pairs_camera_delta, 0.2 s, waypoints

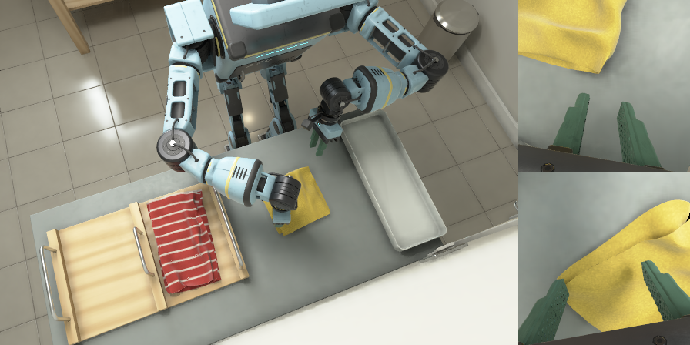R 59 117 1188, -4 31 95, 0 -95 31, 75. L 181 -77 1230, -14 67 73, -42 -71 57, 30. Base. Camera 1205, 4 -35 -94

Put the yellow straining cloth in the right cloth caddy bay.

R: position x=-5 y=-21 z=+2 rotation rx=-5.0 ry=+0.6 rz=-3.8 grip=-9 | L: position x=-2 y=+3 z=+3 rotation rx=-1.1 ry=+0.7 rz=-0.9 grip=+5 | base forward=+0 left=+0 turn_left=+0.0
